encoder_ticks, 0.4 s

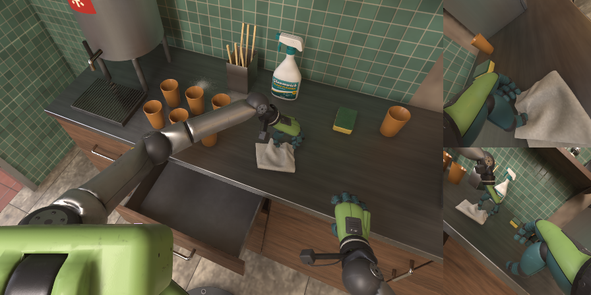R joints 43 75 -58 135 21 -41 59, 485 -209 1024, 42 17 -89, 82 35 45, 49, tips 15 15 125, 22 79 125, 4 79 126, -13 79 122, -28 82 109. L joints 65 14 -61 55 76 -59 -31, 691 19 917, 1 -3 -100, -50 86 -3, 41, tips 15 -16 123, 21 -73 125, 4 -71 125, -13 -72 122, -27 -74 109. Camera 109 -160 1771, 44 36 -82, 55 -83 -7
2532,2903,1389,3588,2289,1579,2724,49,15,15,125,22,79,125,4,79,126,-13,79,122,-28,82,109,2785,2204,1359,2671,2912,1381,1695,41,15,-16,123,21,-73,125,4,-71,125,-13,-72,122,-27,-74,109

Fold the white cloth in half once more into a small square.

2532,2903,1389,3587,2289,1580,2723,49,15,15,125,21,78,125,4,79,126,-13,79,122,-28,81,109,2778,2215,1361,2684,2913,1380,1696,54,16,-8,124,21,-78,125,4,-78,125,-13,-78,122,-27,-81,109
